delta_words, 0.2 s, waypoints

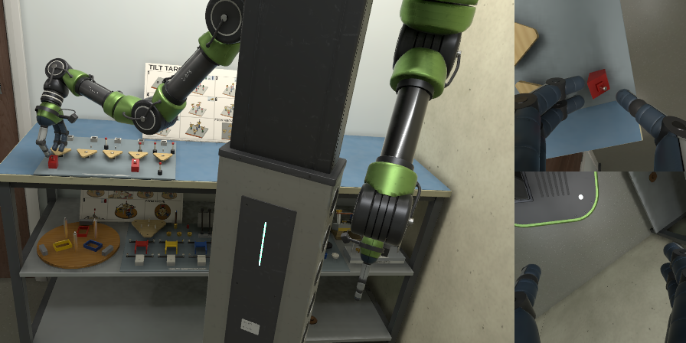R 395 750 1001, 8 98 19, 35 -21 91, 126, tips 0 -75 146, 12 74 147, -12 74 147. L -572 590 1271, 0 100 0, -21 0 -98, 33, tips 0 26 145, 12 -25 146, -12 -24 147. Base. Camera 1509, 5 42 91, 99 -12 0

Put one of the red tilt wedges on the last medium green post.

R right 1 away 1 tipaway 0i500500500m500500500 L down 31 away 1 tipaway 1 tipleft 1 open 1t500500500i500500500m500499500 B500500500
